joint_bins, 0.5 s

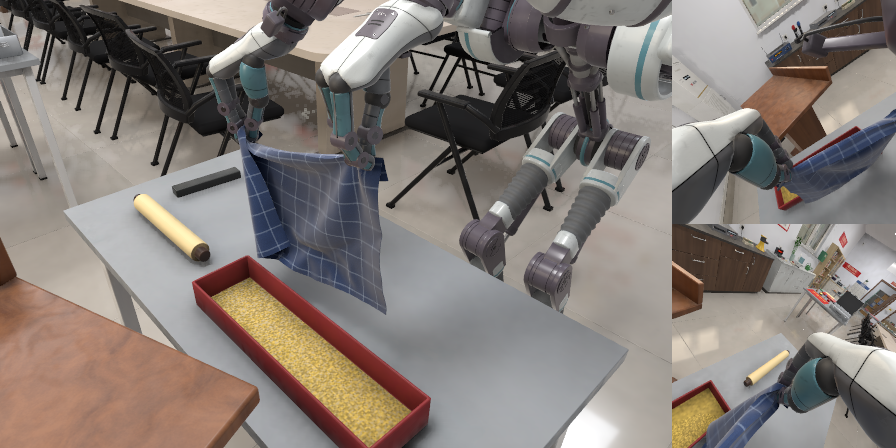R joints 148 17 -106 70 79 -105 113, 909 -99 1042, 0 0 -100, 39 -92 0, 0, tips 20 51 153, 31 64 155, 5 61 155. L joints -29 143 79 83 83 -71 48, 912 165 1096, 0 0 -100, -100 1 0, 0, tips 19 -49 154, 29 -63 155, 5 -60 154. Torso joints 283. Base. Camera 1303 581 1363, -54 -64 -55, -76 65 -2

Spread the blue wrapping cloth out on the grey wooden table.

127 127 128 125 128 128 127 0 128 128 128 128 128 128 128 128 128 128 130 128 126 128 128 128 0 128 128 128 128 128 128 128 128 128 128 128 128 128
